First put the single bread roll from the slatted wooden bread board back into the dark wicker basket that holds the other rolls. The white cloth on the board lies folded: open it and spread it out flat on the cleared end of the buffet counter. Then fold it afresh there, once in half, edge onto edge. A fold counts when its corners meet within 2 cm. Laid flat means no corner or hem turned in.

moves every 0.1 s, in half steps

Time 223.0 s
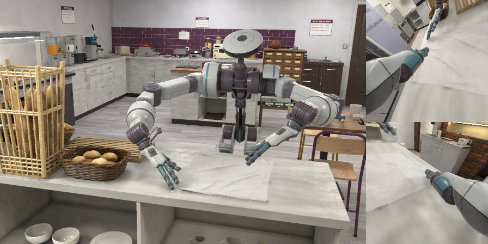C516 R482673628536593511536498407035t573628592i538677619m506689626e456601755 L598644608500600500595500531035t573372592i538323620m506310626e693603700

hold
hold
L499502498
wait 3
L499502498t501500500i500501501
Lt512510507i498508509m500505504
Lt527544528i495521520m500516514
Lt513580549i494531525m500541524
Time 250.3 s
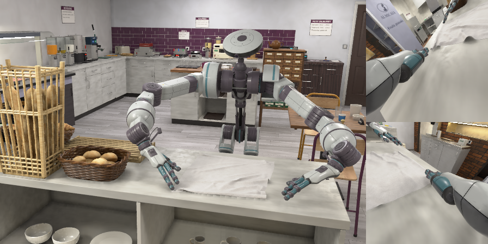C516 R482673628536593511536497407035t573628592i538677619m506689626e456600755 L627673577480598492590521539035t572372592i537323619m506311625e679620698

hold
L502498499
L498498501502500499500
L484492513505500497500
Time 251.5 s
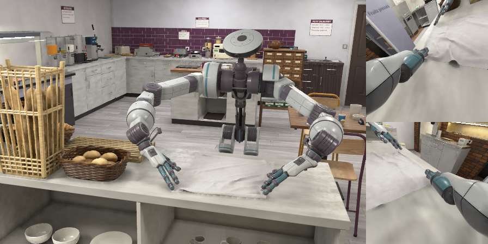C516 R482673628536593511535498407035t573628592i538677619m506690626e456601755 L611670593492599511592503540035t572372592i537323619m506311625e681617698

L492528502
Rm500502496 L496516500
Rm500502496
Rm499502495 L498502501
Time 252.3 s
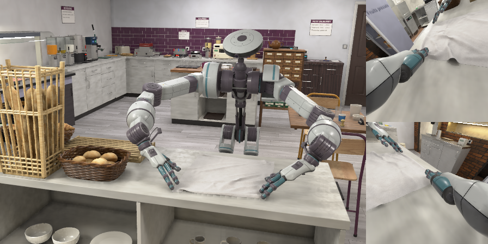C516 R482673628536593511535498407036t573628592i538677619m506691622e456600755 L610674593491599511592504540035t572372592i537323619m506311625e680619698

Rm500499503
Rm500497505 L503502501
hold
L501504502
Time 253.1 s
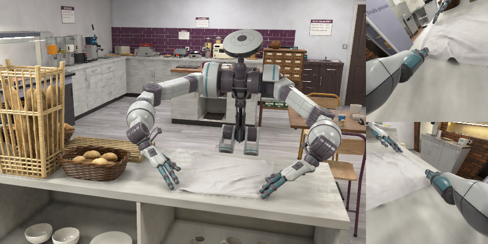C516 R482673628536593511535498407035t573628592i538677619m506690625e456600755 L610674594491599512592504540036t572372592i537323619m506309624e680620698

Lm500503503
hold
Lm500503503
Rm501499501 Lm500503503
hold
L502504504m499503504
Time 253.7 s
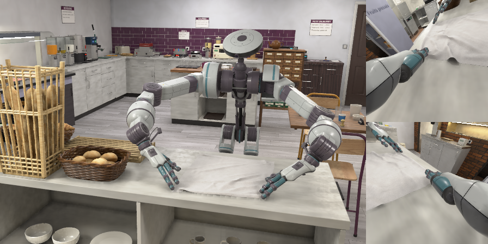C516 R482673628536593511535498407035t573628592i538677619m507689625e456600755 L610674594491599511592504540035t572372592i537323619m507310625e680620698

L502504508
L501502511
Rm499500501 L501502511m500504505
L503502510
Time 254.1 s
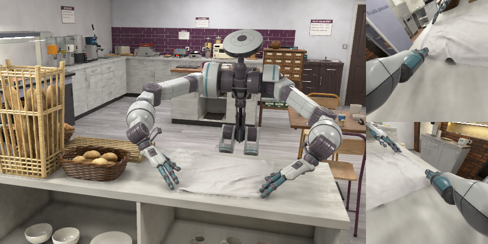C516 R482673628536593511535498407035t573628592i538677619m507690626e456600755 L610674596491599511592504540035t572372592i537323619m505309625e683620699

L500502509m501504505
L500502509
L501502511m501504504
hold
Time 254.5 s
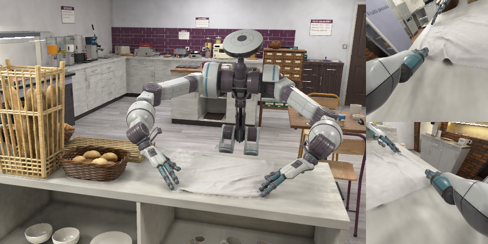C516 R482673628536593511535497407035t573628592i538677619m506690626e456600755 L611674598490599511592504540035t572372592i537323619m506311626e686621701

L502504504
hold
Rm500499501
Lm500503503
L500504496
Rm499499500 L498504487
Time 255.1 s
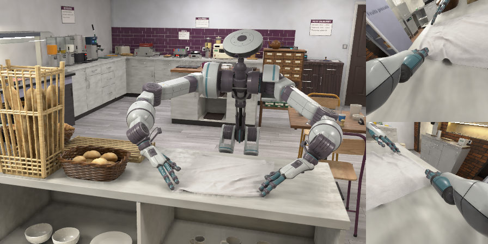C516 R482673628536593511535497407035t573628592i538677619m506690626e456600755 L611674598490599511592504540035t572372592i537323619m507311626e686621701

L497506481m500502502
L497508481m499502502
L497508481
L497508481m498503503
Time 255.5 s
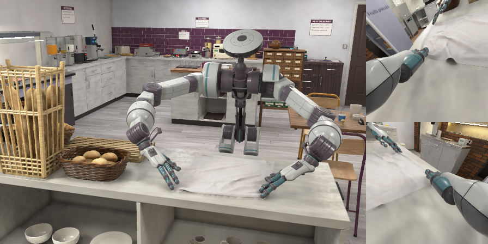C516 R482673628536593511536497407035t573628592i538677619m506689626e456600755 L610675594490599511592505540035t572372592i537323619m508310625e681621699

L497508481
L497508481m497503504
L502508481
L506508481
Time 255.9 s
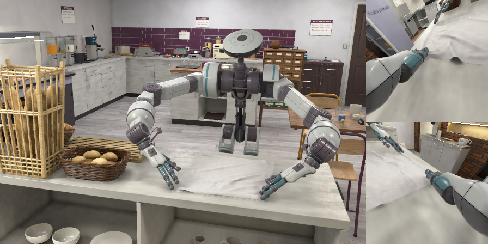C516 R482673628536593511536498407035t573628592i538677619m506689626e456600755 L610675591489599511592505540036t572372592i537323619m507309624e675620697

Rm500500501 L511508483m497505506
L515508486
Rm501500500 L512506489m496506507
Lm496507508
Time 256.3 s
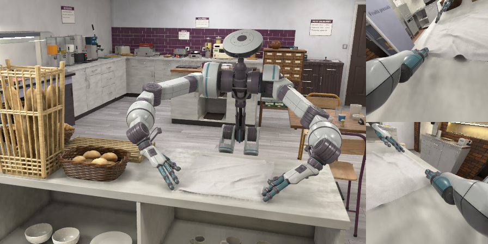C516 R482673628536593511535497407035t573628592i538677619m506690626e456600755 L612675588489599511592506539036t572372592i537323619m507308623e671619696

hold
Lm497508509
hold
R503496496 L503502501
R506488495 L501494502m497508509
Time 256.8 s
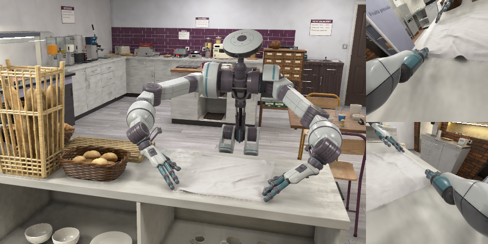C516 R483673628536593511535498407035t573628592i538677619m507689626e456600755 L612675588489599511592506539035t572372592i537323619m505310626e672618696

R512486489 L496494506m498508508
R519496484 L492500511
R518508486 L494508510m501504504
R510514493 L497518504
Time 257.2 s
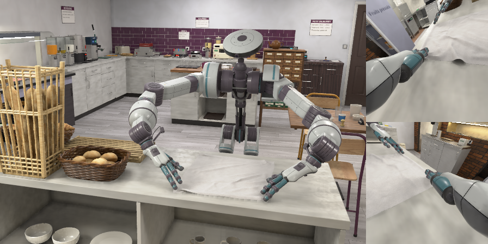C516 R486672625536593511535498407035t573628592i538677619m507689626e459600752 L610674589490599511592505540034t572372592i537323619m504313628e674619697

R501514497 L498518501m502502503
Lm502503504
Lm502504504
Rm499500500 L502510499m501505505
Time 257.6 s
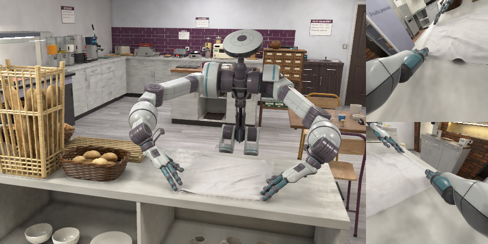C516 R486673625536593511536498407035t573628592i538677619m507690625e459601752 L610675589489599510591506540035t572372592i537323619m506310625e675620697

hold
hold
R502500499
R502502499 Lm500506507
R502504499
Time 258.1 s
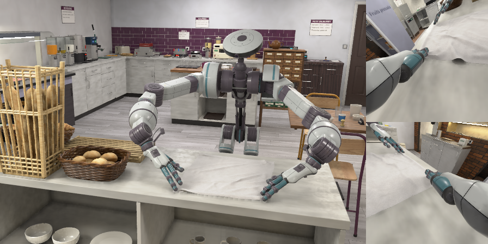C516 R486673625536593511535498407035t573628592i538677619m506690625e459601752 L610675589489599511591506540035t572372592i537323619m506310625e674620697

R501506502
R501506502 Lm500507507
R499508503
Rm500499502
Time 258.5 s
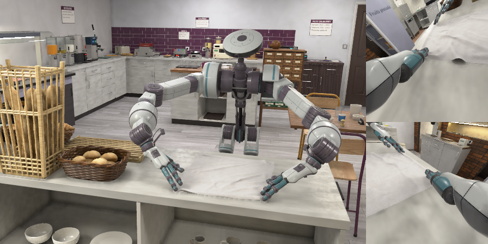C516 R486674626536593511535497407036t573628592i538677619m506691624e458601753 L610675589489599511591506540035t572372592i537323619m506310625e674620697

R498506501
R496504500m499497504 Lm500506507
R491506500
R490506498m499496504 Lm500507508
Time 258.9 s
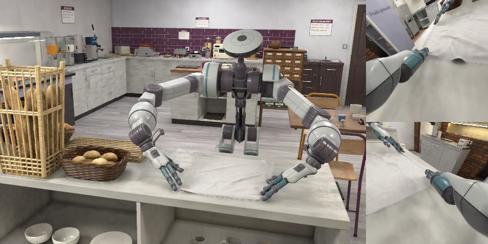C516 R485674626536593510535497407036t573628592i538677619m508691624e458601753 L610675589489599511591506540035t572372592i537323619m506310625e674620697

R488506499m498496504
R489508501m497496505
R489508501
R491508500
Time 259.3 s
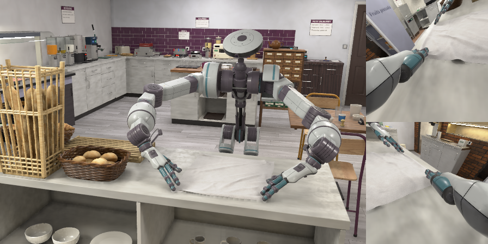C516 R483674626536593510536496407036t573628592i538677619m508691624e458602753 L610675590489599510591506540035t572372592i537323619m506310626e674620697

R490508498m496495505
R488510499m496495505
hold
R494508501m495495506
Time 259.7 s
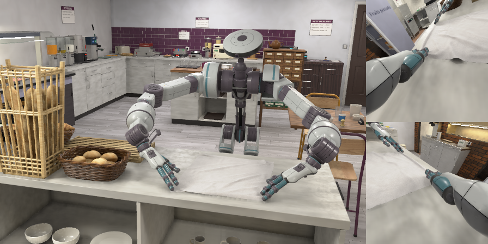C516 R482675626536593509536496407035t573628592i538677619m508691624e458602753 L610675590489599511591506540035t572372592i537323619m507310625e674620697

R496508500
Rm494494506
Re507486492
Rm493494506
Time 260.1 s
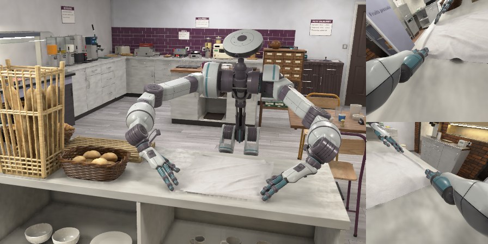C516 R482675626536593509536495407035t573628592i538677619m508690624e458601753 L610675590489599511592506540035t572372592i537323619m507310625e674620697

Lm499507508
hold
Rm493494507
hold
hold
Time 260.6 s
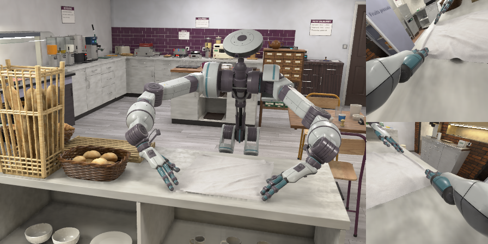C516 R481674626536593509536495407035t573628592i538677619m507690626e458601753 L610675590489599510592506540035t572372592i537323619m507310626e674620697

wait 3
Lm498508508
Rm493494506
hold
L502510499
hold
Lm499507507
hold
hold
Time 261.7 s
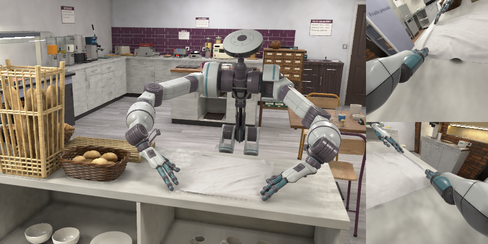C516 R482674626536593509537495407035t573628592i538677619m506689626e458601753 L610675590489599511592506540035t572372592i537323619m506311626e674620697

hold
Rm493495505
hold
Lm499507508
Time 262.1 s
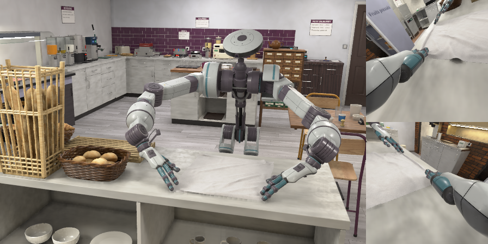C516 R482674626536593509537495407035t573628592i538677619m506690626e458601753 L610675590489599511592506540035t572372592i537323619m506310625e674620697

hold
hold
hold
hold
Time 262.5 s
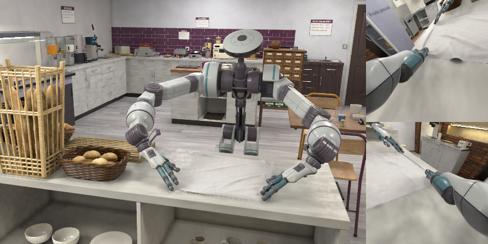C516 R482674626536593509537495407035t573628592i538677619m506690626e458601753 L610675590489599511592506540035t572372592i537323619m506310626e674620697

hold
hold
Rm494494506
L501500497502500499500
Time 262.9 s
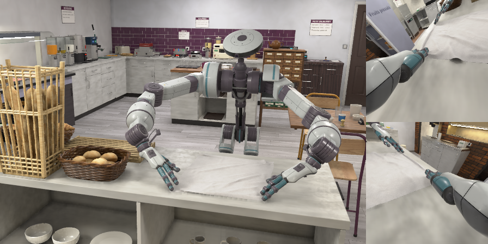C516 R482674626536593509537495407035t573628592i538677619m506690626e458601753 L610675590489599510592506540035t572372592i537323619m506311626e674620697

L504488495502500495500
L514480488501500493500
L531486473495498498500m499503503
L547500456487498505500m500496496
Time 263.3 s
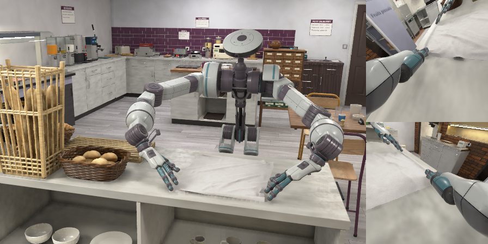C516 R481674626536593509536495407035t573628592i538677619m505689626e458601753 L615672586489599507591507540032t572372592i537323619m505317633e674617696

Rm495495505 L558512446481498507500m501494493
R500510500 L557516444479498508500
L546514454483498506500
Rm496495505 L529510469487500502500
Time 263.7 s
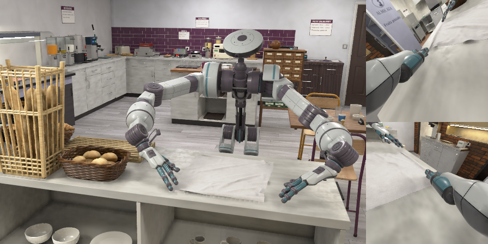C516 R481674626536593508536495407035t573628592i538677619m505689626e458600753 L626674575483598495590518539034t572372592i537323619m506311626e669617695

L512506485m500499499
L504504494
Rm497495505
Rm497495506
hold
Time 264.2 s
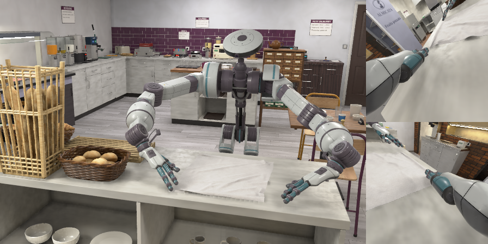C516 R481674626536593509536495407035t573628592i538677619m505689626e458600753 L627674574484598493590518539035t572372592i537323619m506310625e667616694

Rm497495506
Rm497496505 L498504496
hold
Rm498495505 L498502496
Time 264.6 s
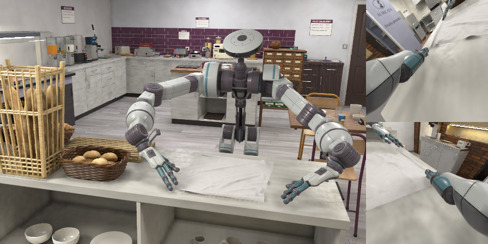C516 R481674626536593508536495407035t573628592i538677619m505690626e458600753 L627675574484598493590518539035t572372592i537323619m506310625e666615694

Rm498497504
hold
Rm498496504
Rm498496504
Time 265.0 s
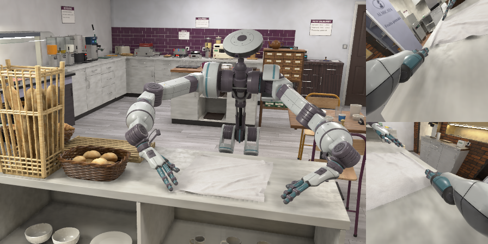C516 R481675626536593509535495407036t573628592i538677619m506691625e458600753 L626674574484598493591518539035t572372592i537323619m506310625e666615694

Rm498495505
R500496500m498495505 L499486498
R500474500m498496503 L499466498
R502458508508502503500m498499499 L499450507500496500500
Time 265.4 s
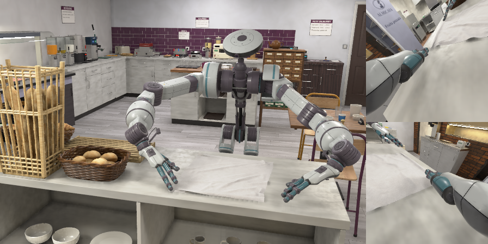C516 R481672626536593509535496407032t573628592i538677619m505684633e457599753 L626671573484598493591517539035t572372592i537323619m506310625e667614694

R503448519505504504500m500502496 L498450523500492500500e593508524
R506444529503506505500m502505494 L499452538500492500500
R508452538501508506500m502505494 L496460554503488501500
R507468548502512508500m501506494 L492474567504484500500
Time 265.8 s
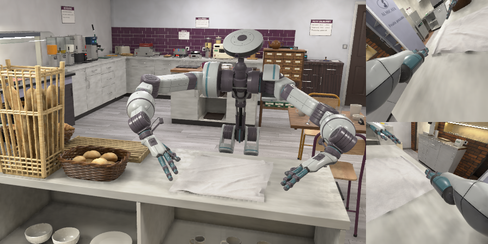C516 R482661632533594510531499405032t573628592i538677619m506683633e451588760 L626661580486599492588516545035t572372592i537323619m506310625e688616700

R506472555501514511500 L491480574504482498500
R510464564502514513500m500505494 L490476586504478498500e604490550
R514460571500516513500m500504495 L488470596504476500500
R515460578500518513500m500505494 L489468602506476499500
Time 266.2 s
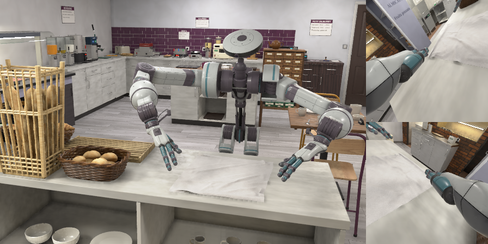C516 R484655644525597506520502402033t573628592i538677619m506687630e443572774 L624656598490599493580512559035t572372592i537323619m506310625e710615711

R512460577502518513500 L488468600506476499500
R510462573502516513500m500503496e499404555 L488472596505476497500
R511462571502516513500m500502497 L488474596507476496500
R514462571503518514500m500501499 L488470596507476496500
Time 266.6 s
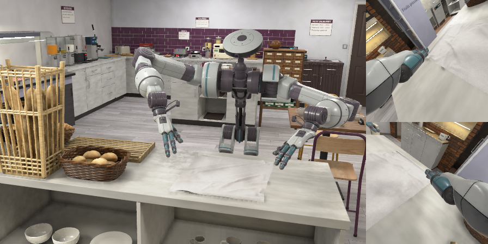C516 R486646660517599503506502400036t573628592i538677619m506691625e442551786 L622649619494600495567508574035t572372592i537323619m506310625e723610720

R513462574504518516500m500499501 L488468596507476496500e537474528
R513460574504516516500 L490468595507476496500e530472523
R514462571503516514500m500499501 L490470595506476495500
R511464566503516514500m500499500 L488472591506476495500
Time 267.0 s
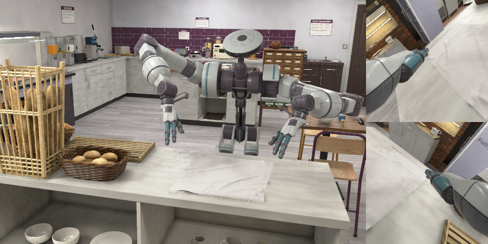C516 R489638676507600502493502400035t573628592i538677619m506690626e446534797 L620643640497600497553504585035t572372592i537323619m506310625e731605726

R509468558503514514500 L489474580504478495500
R507476544503512510500 L492480560505484497500
R506486529504508507500 L495488539505490497500
R502494513 L497496515
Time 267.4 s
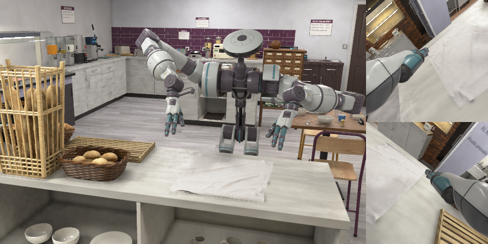C516 R490633687500600502483502401035t573628592i538677619m506689626e447528804 L618638654499600499541501591035t572372592i537323619m506310625e733604728

hold
L499502498
hold
hold
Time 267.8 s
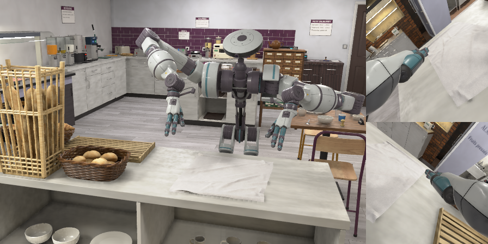C516 R490633687500600503483503401035t573628592i538677619m506689626e447527804 L618639654500600500541500591035t572372592i537323619m506310625e732604727

hold
L501498502
R500500500 L501498502
hold
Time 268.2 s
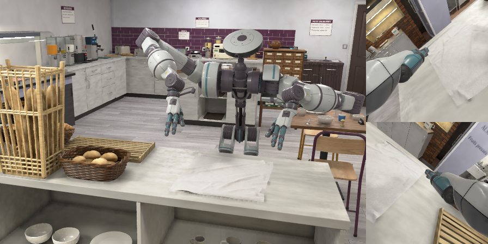C516 R490633687499600503483503401035t573628592i538677619m506689626e447527804 L618638655500600500541500591035t572372592i537323619m506310625e732603727

hold
hold
Lt506503501i500502503m500501501
Lt524524515i498512514m500510510
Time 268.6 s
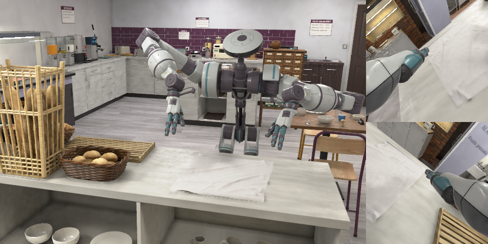C516 R490632687499600503483503401035t573628592i538677619m506689626e447527804 L618638655500600500541500591035t573372592i537323620m506310625e732603727

Lt526559538i495530526m500525519
Lt498593555i493541529m500544525
Lt444611549i495531519m500545518
Lt431586527m500529509
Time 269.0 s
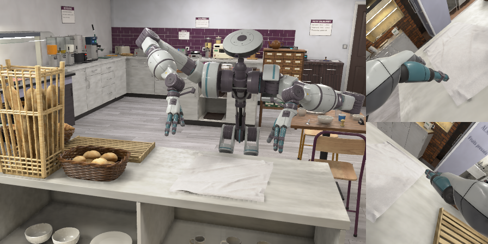C516 R490632687499600503483503401035t573628592i538677619m506689626e447527804 L618638655500600500541500591097t565478654i531364651m506359653e732603727

Lt448550506i499509504m500517503
Lt474518498
Lt488510497
Lt493505498
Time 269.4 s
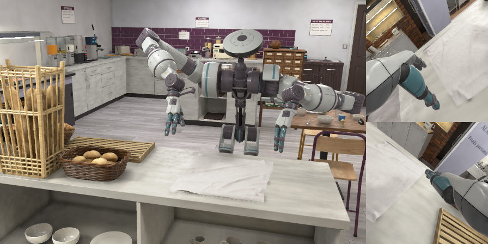C516 R490632687499600503483503401035t573628592i538677619m506689626e447527804 L618638655500600500541500591119t524511653i530370653m506369654e732603727

Rt505497501i499497503m500500501
Rt524474516i497487514m500491509
Rt525439539i494472525m500473520 Lt499501500
Rt496405556i494462528m500452526
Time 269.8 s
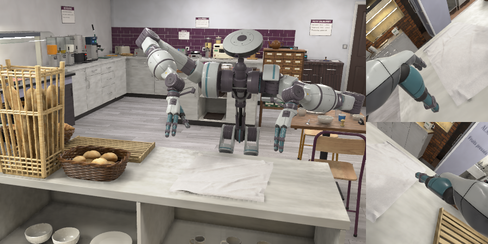C516 R490632687499600503483503401046t594606606i535665633m506679635e447527804 L618638655500600500541500591119t522514652i530370654m506369654e732603727

Rt442389548i495472518
Rt426413525i497479511m500472510
Rt449451505i499490505m500484503
Rt475479496m500490501
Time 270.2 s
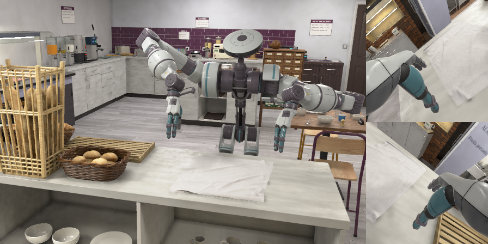C516 R490632687499600503484503401119t529491654i530632653m506633655e447527804 L618638655500600500541500591119t521514652i530370654m506369654e732603727

Rt491493498
hold
R498498501
R495496503500502500500
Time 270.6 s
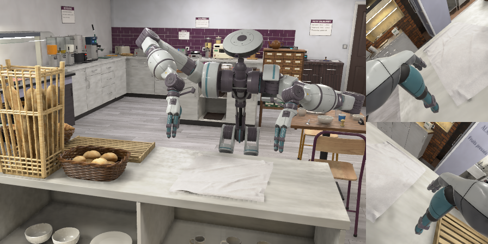C516 R490632687499600503483503401119t522487652i530627654m506630655e447527805 L618638655500600500541500591119t521514652i530370654m506369654e732603727

R491494505t499500500
R488492506498504501500
R482490509497506499500
R479488511497506499500
